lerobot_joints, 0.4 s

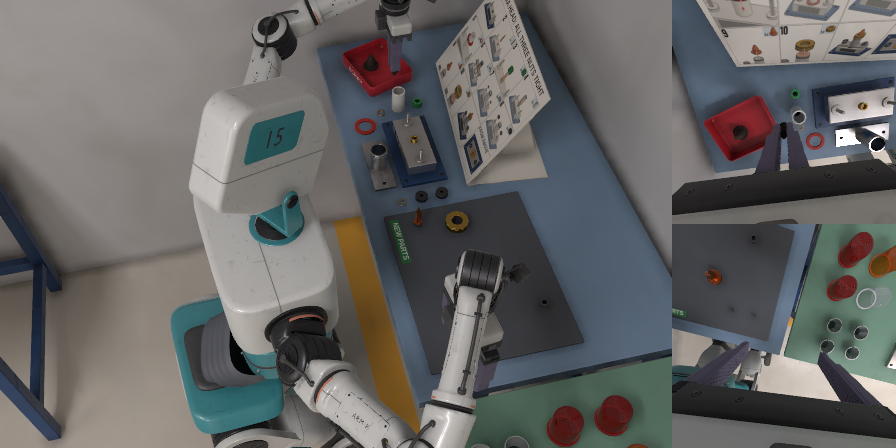R joints 137 66 -98 116 124 -112 56, 320 -300 173, 0 0 -100, 0 -100 0, 128. L joints 120 59 -106 62 -80 106 -4, 494 500 112, 0 -1 -100, -12 -99 1, 11. Torso joints 206. Base. Camera -43 -844 1425, 15 57 -81, 95 -32 -4
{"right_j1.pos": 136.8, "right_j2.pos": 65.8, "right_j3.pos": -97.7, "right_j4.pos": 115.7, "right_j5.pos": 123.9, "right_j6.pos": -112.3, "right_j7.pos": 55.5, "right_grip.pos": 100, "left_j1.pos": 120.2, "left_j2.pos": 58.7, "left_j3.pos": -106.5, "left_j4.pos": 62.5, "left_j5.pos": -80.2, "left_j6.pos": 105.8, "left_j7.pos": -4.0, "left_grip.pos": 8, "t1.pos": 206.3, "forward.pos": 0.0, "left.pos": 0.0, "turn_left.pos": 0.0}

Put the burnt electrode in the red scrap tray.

{"right_j1.pos": 136.8, "right_j2.pos": 65.8, "right_j3.pos": -97.7, "right_j4.pos": 115.7, "right_j5.pos": 123.9, "right_j6.pos": -112.4, "right_j7.pos": 55.6, "right_grip.pos": 100, "left_j1.pos": 115.2, "left_j2.pos": 56.1, "left_j3.pos": -107.0, "left_j4.pos": 43.4, "left_j5.pos": -83.6, "left_j6.pos": 102.8, "left_j7.pos": -20.8, "left_grip.pos": 0, "t1.pos": 206.3, "forward.pos": -0.1, "left.pos": 0.0, "turn_left.pos": 0.0}
